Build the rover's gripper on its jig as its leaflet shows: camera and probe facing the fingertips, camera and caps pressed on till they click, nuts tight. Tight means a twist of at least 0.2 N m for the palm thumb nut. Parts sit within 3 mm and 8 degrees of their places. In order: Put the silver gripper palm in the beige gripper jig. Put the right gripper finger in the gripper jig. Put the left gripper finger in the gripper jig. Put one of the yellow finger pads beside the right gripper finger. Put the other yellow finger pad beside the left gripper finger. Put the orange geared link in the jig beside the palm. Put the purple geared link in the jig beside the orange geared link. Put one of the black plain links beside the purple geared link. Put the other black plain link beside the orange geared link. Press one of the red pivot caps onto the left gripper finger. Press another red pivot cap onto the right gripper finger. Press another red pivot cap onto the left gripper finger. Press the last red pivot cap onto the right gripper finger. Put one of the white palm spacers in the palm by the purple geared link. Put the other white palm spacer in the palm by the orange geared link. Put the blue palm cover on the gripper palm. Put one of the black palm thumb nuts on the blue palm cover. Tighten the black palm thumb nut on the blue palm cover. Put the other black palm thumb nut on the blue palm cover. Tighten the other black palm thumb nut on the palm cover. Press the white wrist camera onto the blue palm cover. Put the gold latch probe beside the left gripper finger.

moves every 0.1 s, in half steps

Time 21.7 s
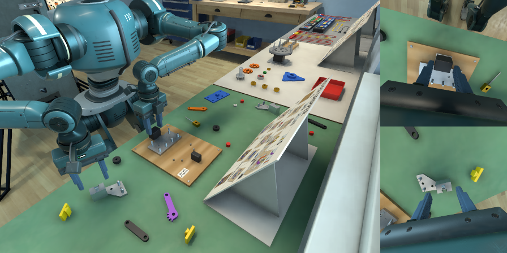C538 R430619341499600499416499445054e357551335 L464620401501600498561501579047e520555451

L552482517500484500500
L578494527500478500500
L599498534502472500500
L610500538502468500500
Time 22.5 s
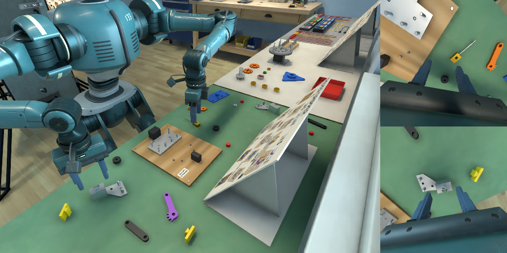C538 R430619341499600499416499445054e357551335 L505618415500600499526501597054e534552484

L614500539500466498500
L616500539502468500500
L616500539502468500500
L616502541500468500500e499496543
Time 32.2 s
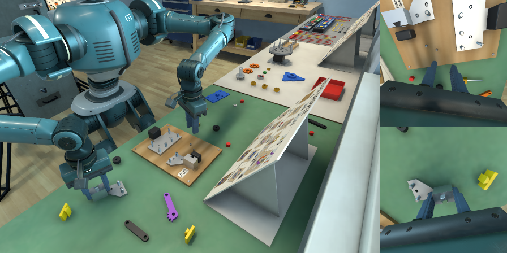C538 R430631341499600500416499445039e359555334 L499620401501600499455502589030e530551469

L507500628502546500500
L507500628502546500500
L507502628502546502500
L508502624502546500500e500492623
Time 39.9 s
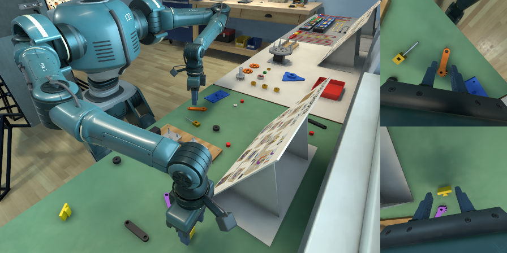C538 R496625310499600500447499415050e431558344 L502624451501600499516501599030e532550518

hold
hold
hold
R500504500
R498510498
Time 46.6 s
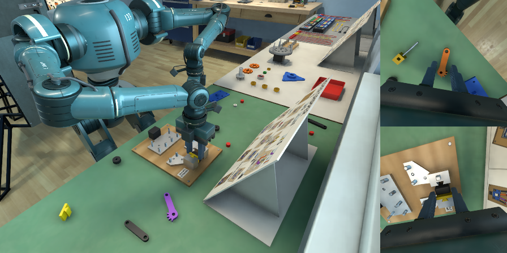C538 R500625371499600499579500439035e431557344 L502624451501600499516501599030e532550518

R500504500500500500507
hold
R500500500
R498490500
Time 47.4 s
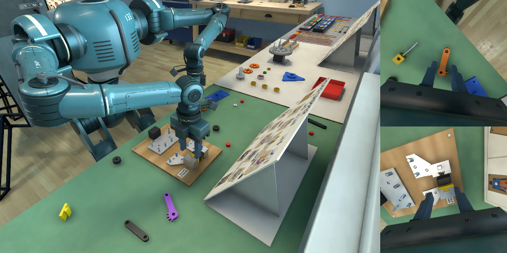C538 R495621368499600499576500435050e428555341 L502624451501600499516501599030e532550518

R419496458500524500500
R402500450502528500500
R394500449502530500500
R391500446500532502500
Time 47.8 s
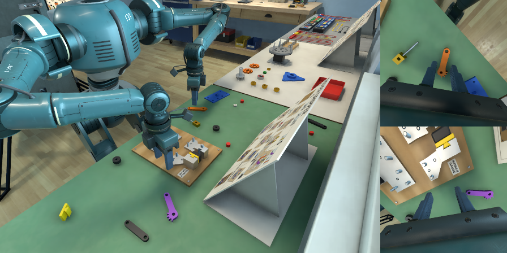C538 R473620358500600500560500420050e407554332 L502624451501600499516501599030e532550518

R391502446500532502500
R391502446502532502500
R391502446502532500500
R391500446500532500500
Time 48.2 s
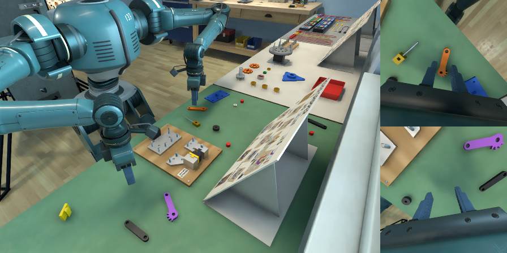C538 R450621347500600500539500408050e381554329 L502624451501600499516501599030e532550518

R391500446500530502500
R391500446500530502500
R391502446500532502500
R395500447500530502500
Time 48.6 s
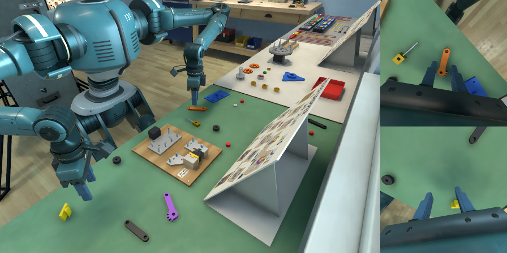C538 R426621335500600500517500401050e355552335 L502624451501600499516501599030e532550518

R404502451500528500500
R424508461500522500500
R446514474500516502500
R470518485
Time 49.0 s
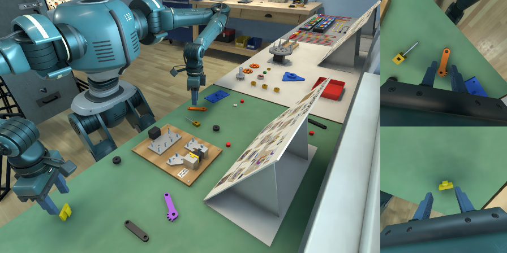C538 R411623328499600500502500400050e341551344 L502624451501600499516501599030e532550518

R487520493500504500500
hold
R500504500
hold
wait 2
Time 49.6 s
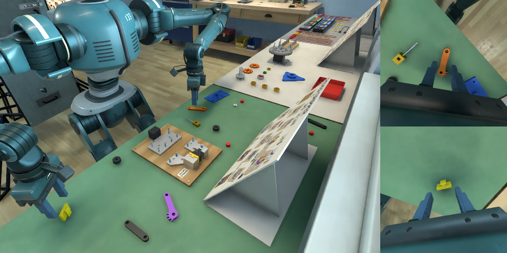C538 R411625328500600500502500400050e340551344 L502624451501600499516501599030e532550518

R500504498500500502500
R499508496500498502500
R499516496
R498522498
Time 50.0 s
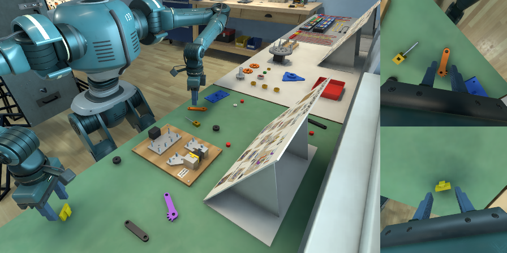C538 R411627327499600500502500400050e341551344 L502624451501600499516501599030e532550518

R500520500
R500512500
R500506500
hold
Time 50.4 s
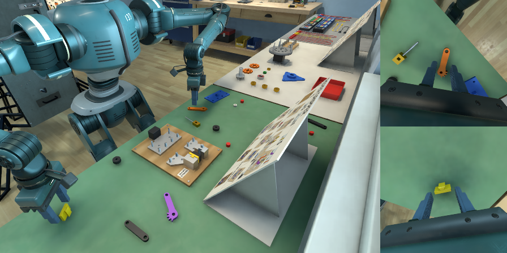C538 R410630327499600500502500400050e341552343 L502624451501600499516501599030e532550518

hold
R500500500500500500472
hold
hold
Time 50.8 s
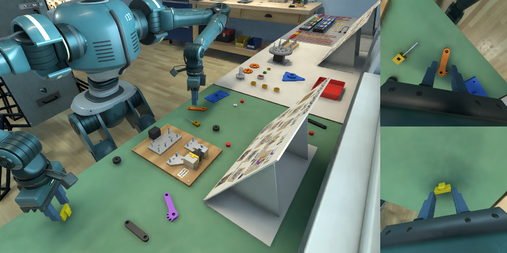C538 R410630327499600500502500400036e341552343 L502624451501600499516501599030e532550518

hold
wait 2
R500490500
R502476500
R509450504500498500500
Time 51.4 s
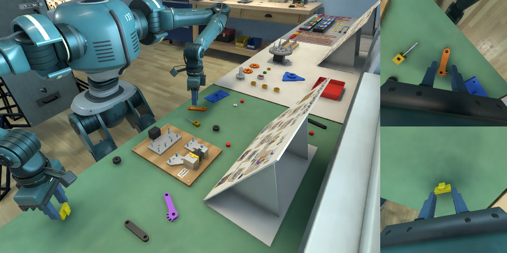C538 R411627327499600500502500400035e341551343 L502624451501600499516501599030e532550518

R522432511500494500500
R548438525500486500500
R574456538502480502500
R596478549502474502500e588496451 Le502500500
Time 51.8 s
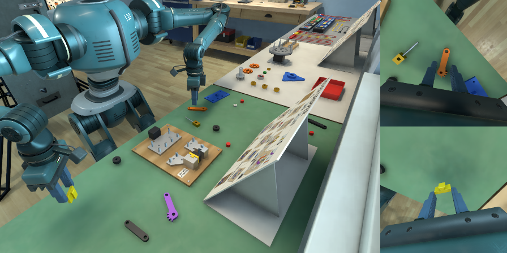C538 R420615332498600500512500401035e347551340 L502624451501600499516501599030e532550518

R609492556500470500500e605494451
R614500559500468498500e616498457
R612502561500468498500e624500467
R614500559500468498500
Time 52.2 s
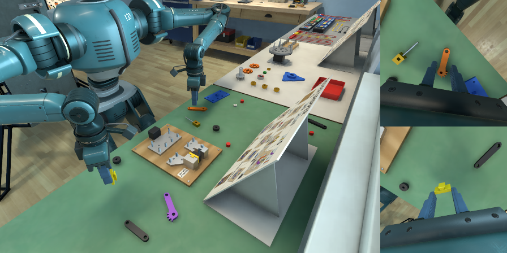C538 R444614344498600500534501406035e372551330 L502624451501600499516501599030e532551518

R614500559500468498500
R612500559500468500500
R612500559500468500500
R614500559500468498500
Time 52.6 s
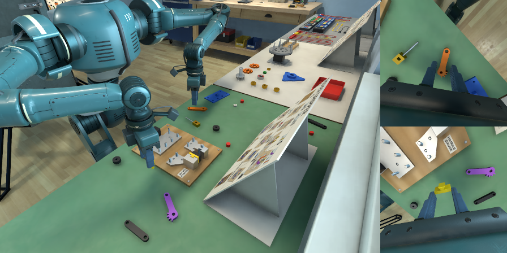C538 R469614356498600500555501417035e400551330 L502624451501600499516501599030e532551518

R614500559500468498500
R610500558500468498500e612496542
R605502555500470498500 Le500494498
R587502543500476498500
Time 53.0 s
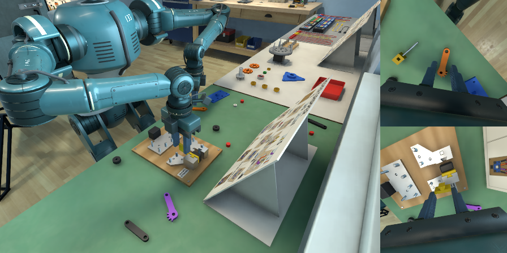C538 R492615369498600500573501432035e425551339 L502624451501600499516501599030e532551518

R563506532500482498500
R535514516500490498500
R515518505
hold
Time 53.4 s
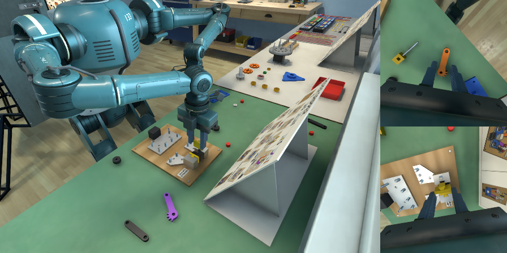C538 R502617373499600500579501439035e433553345 L502624451501600499516501599030e532550518

R500504500
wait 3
R500502500
R500506498500498500500
R500510498
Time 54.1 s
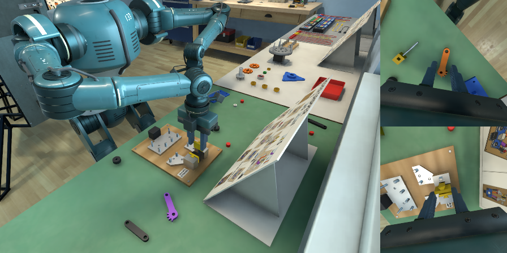C538 R502618373499600500579501439035e433553345 L502624451501600499516501599030e532550518

R500512500
R500510500
R500506500
R500510500
R500514500500500500500
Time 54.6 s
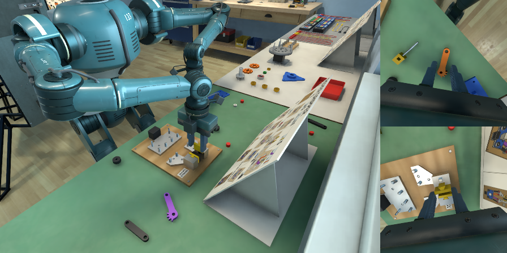C538 R502619373499600500579500439035e433554345 L502624451501600499516501599030e532550518

R500518500
R500500500
hold
hold
